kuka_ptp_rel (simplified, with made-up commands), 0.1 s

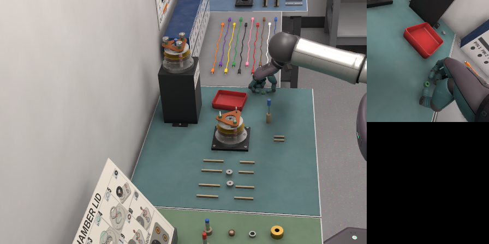R joints 14 82 -61 84 115 75 -116, 492 -361 2, 0 0 -100, 99 16 0, 13, tips 18 27 106, 17 67 107, 7 44 74, -10 40 66, -22 39 59. Torso joints 754. Base. Camera 308 1378 1180, 23 -77 -60, -97 -23 -8

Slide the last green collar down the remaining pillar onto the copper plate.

PTP_REL {A1 -0.04, A2 0.06, A3 0.06, A4 -0.05, A5 0.06, A6 -0.09, A7 0.01}
GRIP(14.0)
